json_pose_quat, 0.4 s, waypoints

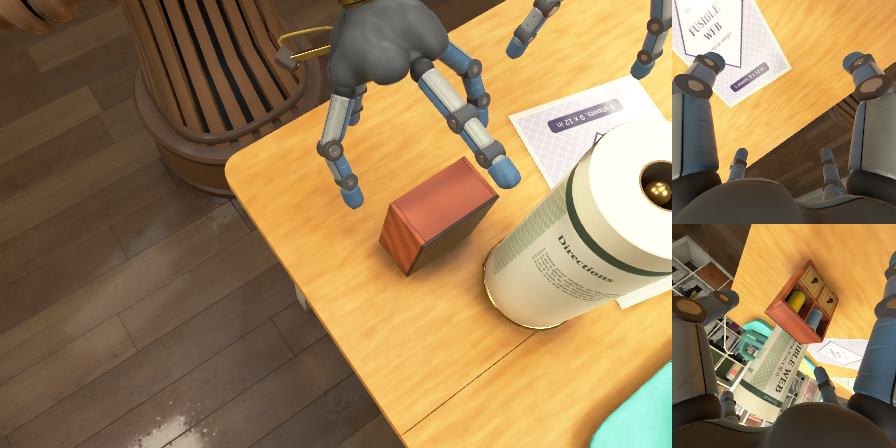R 829 -74 203, 65 0 -76, 0 100 0, 161, tips 0 -91 179, 146 0 157, 0 90 179, -146 0 157. L 780 233 208, 0 0 -100, 0 -100 0, 195, tips 0 110 179, 110 0 179, 0 -110 179, -110 0 179. Camera 1009 -328 724, -29 23 -93, 57 82 2
{"right": {"position": [0.829, -0.074, 0.203], "rotation": [0.344, -0.002, 0.939, -0.001], "gripper": 0.161, "thumb": [0.000, -0.091, 0.179], "index": [0.146, 0.000, 0.157], "middle": [0.000, 0.090, 0.179], "ring": [-0.146, 0.000, 0.157]}, "left": {"position": [0.780, 0.233, 0.208], "rotation": [0.000, -1.000, 0.000, 0.001], "gripper": 0.195, "thumb": [0.000, 0.110, 0.179], "index": [0.110, 0.000, 0.179], "middle": [0.000, -0.110, 0.179], "ring": [-0.110, 0.000, 0.179]}}

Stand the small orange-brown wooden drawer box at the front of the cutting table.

{"right": {"position": [0.842, -0.045, 0.184], "rotation": [0.389, -0.001, 0.921, -0.002]}, "left": {"position": [0.779, 0.233, 0.209]}}
